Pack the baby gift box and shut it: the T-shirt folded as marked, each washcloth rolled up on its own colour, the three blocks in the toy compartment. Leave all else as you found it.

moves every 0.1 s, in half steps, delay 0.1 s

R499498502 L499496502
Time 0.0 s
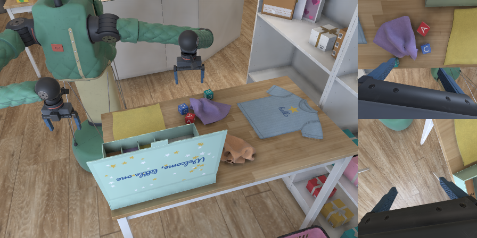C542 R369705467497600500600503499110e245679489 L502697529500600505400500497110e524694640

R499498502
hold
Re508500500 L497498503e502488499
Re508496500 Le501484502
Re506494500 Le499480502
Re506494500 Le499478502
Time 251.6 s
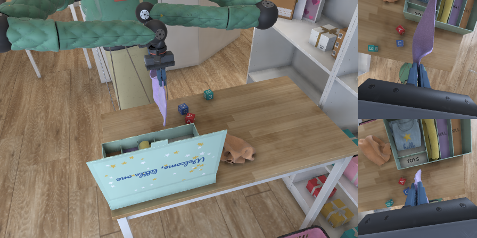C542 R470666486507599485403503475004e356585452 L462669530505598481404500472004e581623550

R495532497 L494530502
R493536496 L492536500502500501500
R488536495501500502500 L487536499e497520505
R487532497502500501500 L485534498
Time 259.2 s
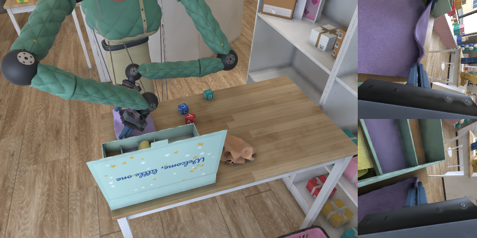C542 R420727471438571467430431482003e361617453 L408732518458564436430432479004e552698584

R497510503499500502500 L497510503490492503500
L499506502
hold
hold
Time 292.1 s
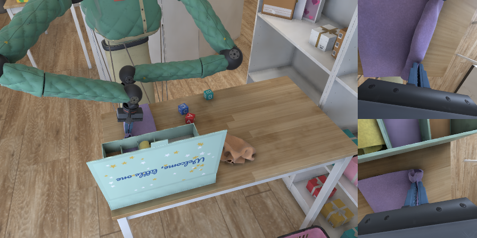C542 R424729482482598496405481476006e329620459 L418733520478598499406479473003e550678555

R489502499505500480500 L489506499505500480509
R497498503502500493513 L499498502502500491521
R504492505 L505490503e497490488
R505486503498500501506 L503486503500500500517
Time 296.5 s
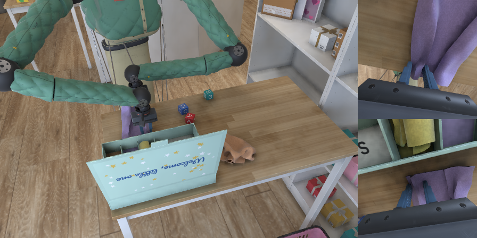C542 R446734484502600501403502476029e338626458 L436738531499600504404500472028e557675558

R487500499500500500490 L490504501500500500491
R489500499500500500490 L489504499500500500491
R489502499498500501494 L489504499500500500494
R492500500499500502494 L494502500500500500495
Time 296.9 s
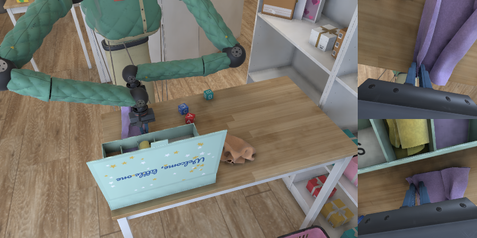C542 R443734483503600501403503475011e336626459 L433738530499600504404500472009e555676556

hold
R498500501 L499500502
R499500502
L499500502
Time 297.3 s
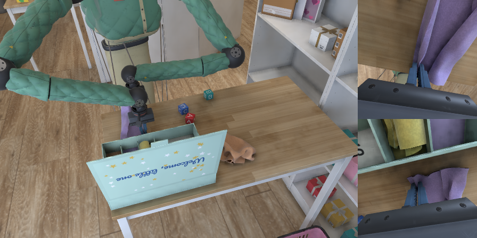C542 R442733483502600501403502475005e335625459 L433737530499600504404500472005e554676556

R499504502500500500490
R499504502
hold
R499500502 L499498504
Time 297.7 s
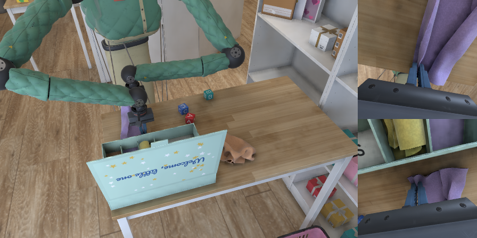C542 R442733483502600501403503475004e335625459 L433737530499600504404500472005e554676556

R499486502 L499486504
R498470501 L499474502
R498456501 L501462502e504482486
R500448500e496472495 L501456502e504478484
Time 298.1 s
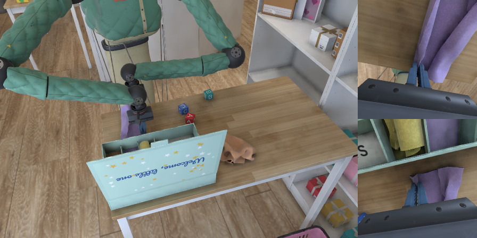C542 R442729483502600501403502475004e334624459 L432734530499600504404500472005e554675555

R502446499e498470494 L500454500e502480485
R502444499e497472497 L500454500e503482487
R502438499e495470497 L502448501e504480484
R504432499e495468497 L504442501e506476486
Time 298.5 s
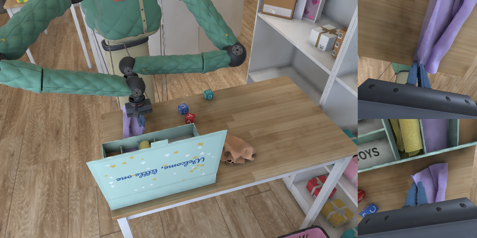C542 R442718482502600501403502475004e332617458 L432724529499600504404500472005e555671552

R508422500e499464496 L507432502e508472485
R511418501e503462495 L509428504e510470485
R515416502e505462495 L514426504e512468484
R518416503e507462494 L514424506e515466486
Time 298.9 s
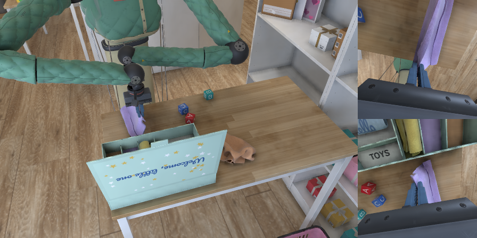C542 R443702482502600501403502475004e330609458 L434710529499600504404500472005e556666548

R518418503e509462495 L518424505e515464487
R518426505e511468495 L517432508e521444480
R518438505e515474494 L519442507e524426475
R522448504 L519448507e525438485
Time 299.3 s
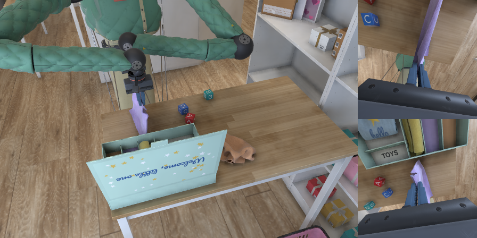C542 R447686483502600501403502475004e331601457 L438695529499600504404500472005e560657545

R526460505 L523462508e524466504
R529466506 L527470509e527478513
R534470509 L532474512
R539474512 L535478513
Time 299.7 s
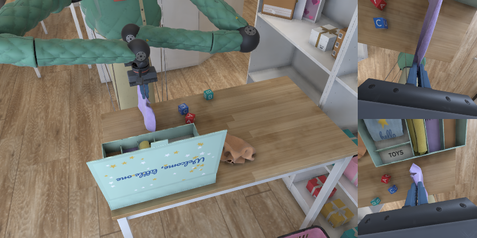C542 R453678484502600501403502475004e337596455 L444686530499600504404500472005e566646544

R543480511 L540482516
R543486511 L542486515
R527492507 L526492511
R511494503
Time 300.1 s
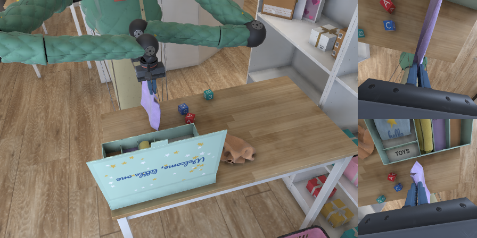C542 R460675486502600501403502475004e344595453 L451684533499600504404500472005e572644549

L499500502
hold
hold
hold
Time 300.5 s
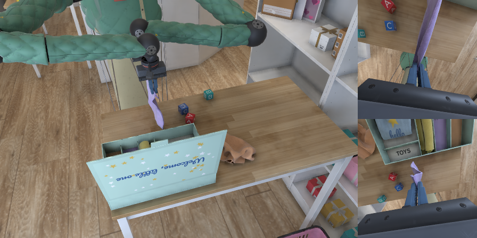C542 R460675486502600501403502475004e345595453 L451684533499600504404500472005e573643549

hold
hold
hold
hold
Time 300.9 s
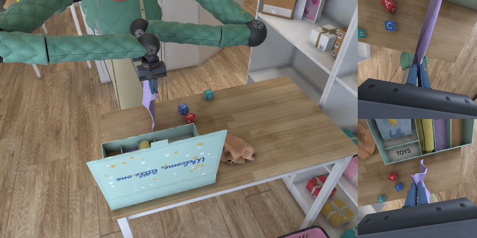C542 R461675486502600501403502475004e345595453 L451684533499600504404500472005e573643550

hold
hold
hold
hold
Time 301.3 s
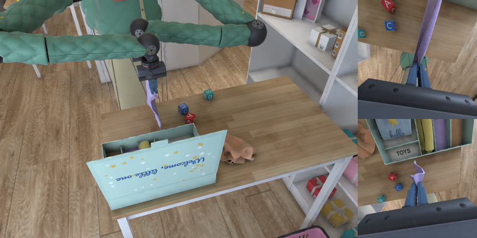C542 R460675486502600501403502475004e345595453 L451684533499600504404500472005e573643549

hold
hold
hold
hold
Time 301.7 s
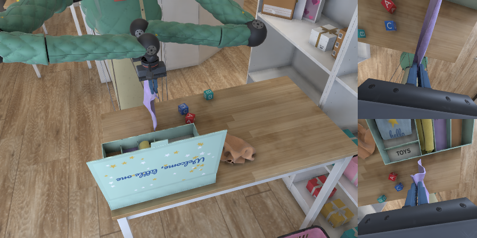C542 R460675486502600501403502475004e345595453 L451684533499600504404500472005e573643549

hold
hold
hold
hold
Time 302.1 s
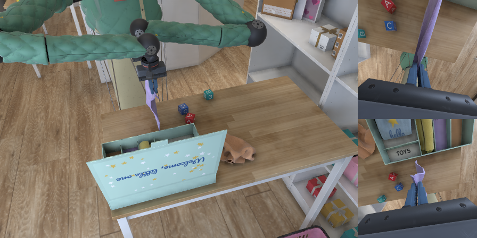C542 R460675486502600501403502475004e345595453 L451684533499600504404500472005e573643549

hold
hold
hold
hold
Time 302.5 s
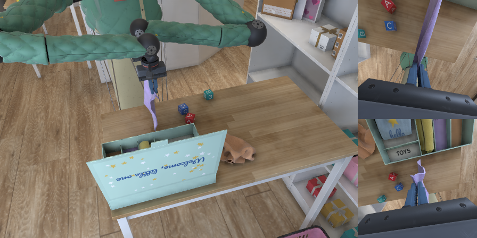C542 R460675486502600501403502475004e345595453 L451684533499600504404500472005e573643549

hold
hold
hold
hold
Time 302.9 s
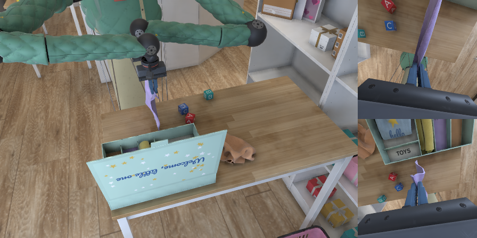C542 R460675486502600501403502475004e345595453 L451684533499600504404500472005e573643549

hold
hold
hold
hold
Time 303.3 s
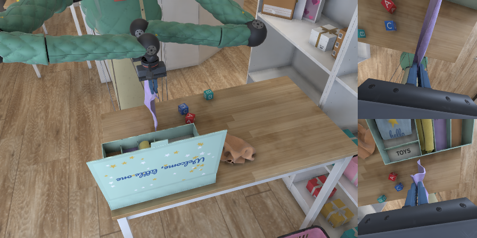C542 R460675486502600501403502475004e345595453 L451684533499600504404500472005e573643549

hold
hold
hold
hold
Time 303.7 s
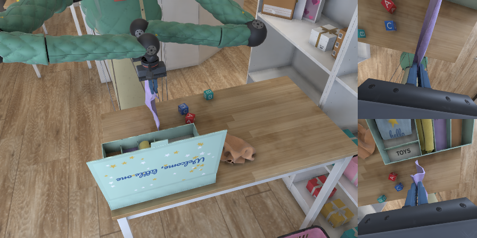C542 R460675486502600501403502475004e345595453 L451684533499600504404500472005e573643549

hold
hold
hold
R502514499 L499516502
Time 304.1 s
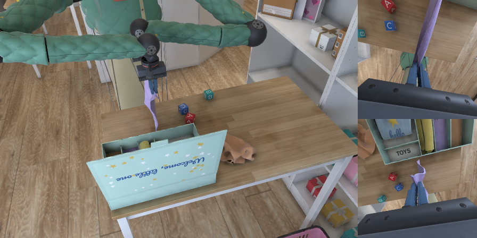C542 R460675486502600501403502475004e345595453 L451684533499600504404500472005e573643549

R501530498 L499532502
R501536498e510522499 L501538504
R500532500e510516499 L501536504
R494528500 L495532504
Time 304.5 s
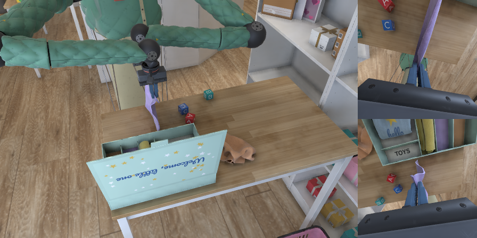C542 R460681485502600501403502475004e346598453 L451690532499600504404500472005e573646551

R486526496 L486528502
R477520492 L474524497
R469520492 L465524495
R464522491 L461524494
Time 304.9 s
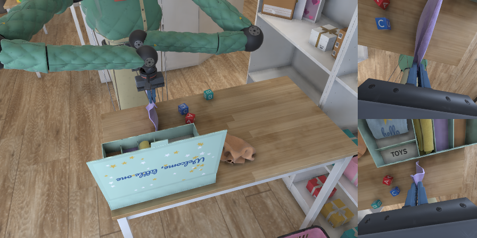C542 R457687484502600501403502475004e343601454 L448696531499600504404500472005e570650551

R462524490 L461526494e470518483
R459528489498500507500 L461530494498500507500e478520494
R459532489496500514500 L459534493496500514500
R459538489494500516500 L456540492497500518500
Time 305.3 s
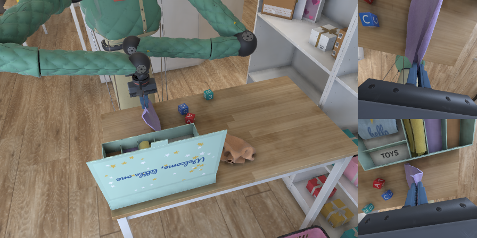C542 R448693482499600501403499475004e336603455 L439702529496600503404497472005e564654547

R454540486494500516500e496508501 L453542488497500518500
R450544485494500516500e496506501 L449544487497500518500
R451542487494500516500 L451544487494498516500
R455542488495500518500 L453544488494498516500
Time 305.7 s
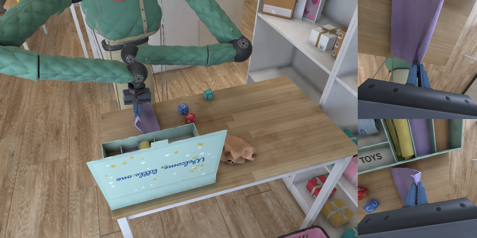C542 R438702479488599497404488475004e334605456 L429711526484599501405485472005e560663549

R457542489493500519500 L454542492495500518500
R462540490492500523500 L456538492492500525500
R464538491490500530500 L456538492490500532500e504544545
R464538491489500534500 L458536491491500534500
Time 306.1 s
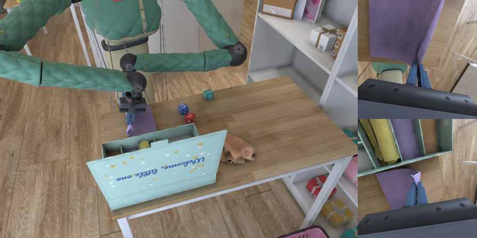C542 R429711477473596493407472476004e336608456 L419720523470595496409470473005e556672554

R466538491489500536500 L462536492491500536500
R473538493489500536500e573518488 L468532497489500536500
R482534497490500532500 L479528500489500534500
R494530500491500527500 L490526503491500527500
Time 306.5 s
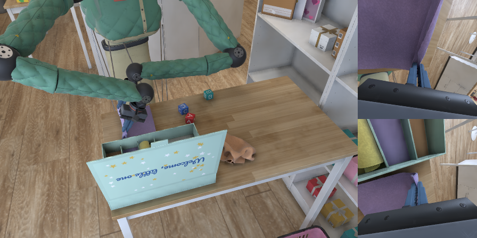C542 R424719475450586487417448479004e348611454 L411727521448585490419447476005e558681566

R501528504494500522500 L497524505494500522500
R510524506495500518500 L502520506495500520500
R514522506494500516500 L505520505495500518500
R521520509494498516500 L512518507495500518500
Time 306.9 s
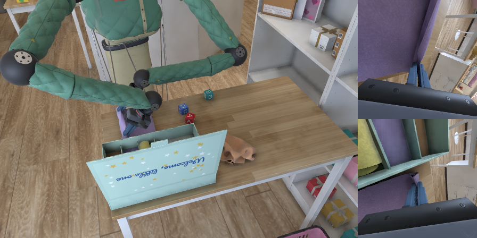C542 R425725475437576484426435482004e360616453 L411732521435575487428434478005e562686577

R527516509494498516500 L515512508496500516500e527492528
R519508507 L512506507496500509500
hold
hold
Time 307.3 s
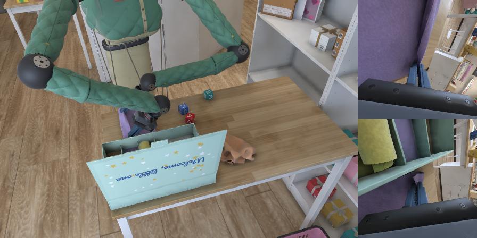C542 R429729477431570481432428484004e372621453 L413734522429568484434427481005e566687583

hold
R504498501 L501498504
R511498501 L507498504
R514498504 L510498506
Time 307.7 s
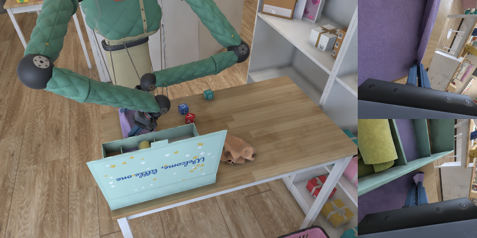C542 R430729477431570481432429483004e372621453 L413734522429568484434427481005e566687584

R512496505501500502515 L508498506
R505496503500500500505 L504498505
R500494500498500501509
R496492501
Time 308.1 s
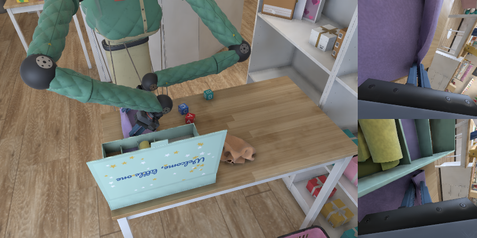C542 R432729477431570481432429483009e374622453 L415734522429568484434427481005e568686585

R499492502500500500500
R505494505501500496500
R514496506502500493500
R516496506502500493500
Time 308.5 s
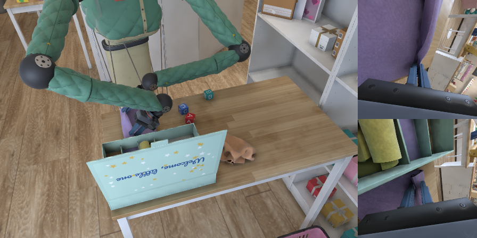C542 R432728477432571481431430483018e374621453 L415735522429568484434427481005e568686585

R514496506502500493500
R512494505502500493500
R507494504502500491500
R503488503505500480500
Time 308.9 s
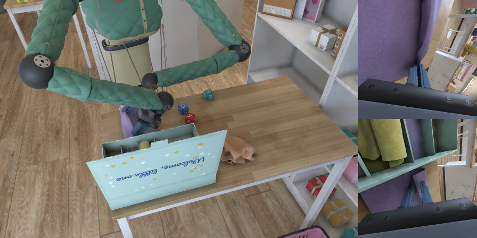C542 R435727478436575483427434482018e373621453 L415734522429568484434427481005e568686585

R499482502508500471500
R498476501509500466500e427478500 L499498502
R498474501509500464500
R501478502509500466500
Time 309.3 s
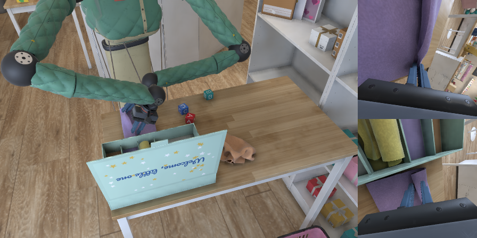C542 R435724478454588487415452479018e361617453 L415734522429568484434427481005e568686585

R500482500509500466503
R498488501509500466500
R494494500508500469507
R485496498508500471500
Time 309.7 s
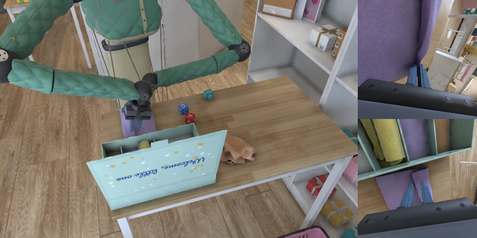C542 R434721477477597494406476476025e343615455 L415735522429568484434427481005e568686585

R478496496508500471503
R470498496510500468500e405498533
R463500496510500468503
R460502492508500469500
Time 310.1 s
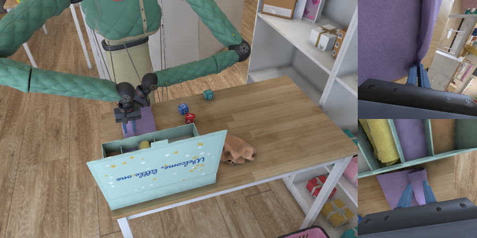C542 R428722476499600500403499475031e322615461 L415735522429569485434427481005e568686585

R463504494507500473500
R476500496505500482500
hold
L503500503501500502500
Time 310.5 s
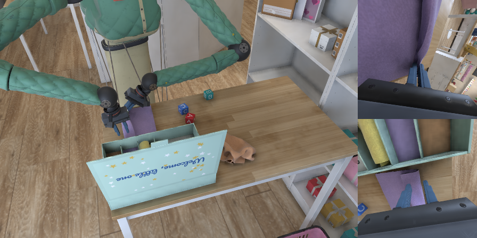C542 R421723474516599505404516476031e304615470 L415734522429569484434427481005e568686585

R503498503
L501498502
hold
hold
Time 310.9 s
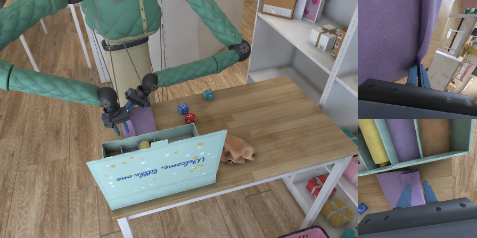C542 R421723474516599505404516476031e303615470 L415735522428568485435427480005e568686585

L497498503
hold
hold
R499496502
hold
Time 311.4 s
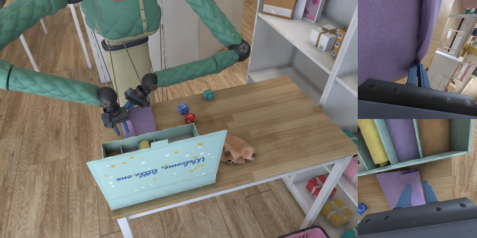C542 R421723474516599505404516476031e303615470 L415735522428568485435427480005e568686585

hold
R519502507496500509500
R535508513494500516500
R539512514495500520500e586512459
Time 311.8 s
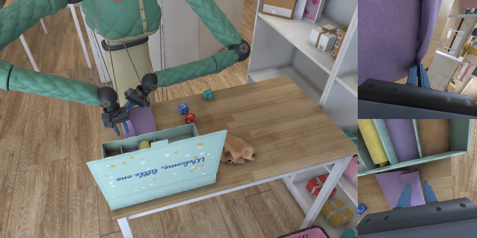C542 R422723475513599504404514476031e306616469 L415735522429568485435427480005e568686585

R531512514495502520503e582508465
R524510510493500521500
R515512508495500518500
R510518506497500511500
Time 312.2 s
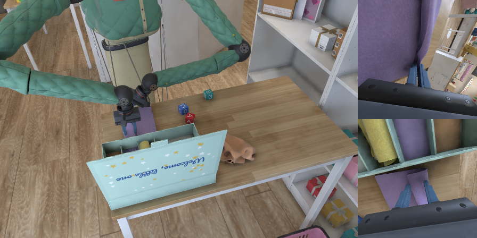C542 R429726477499600500403499476034e322618462 L415735522428568485435427480005e568686585

R507522504
R505522503
R502520501
R501516504
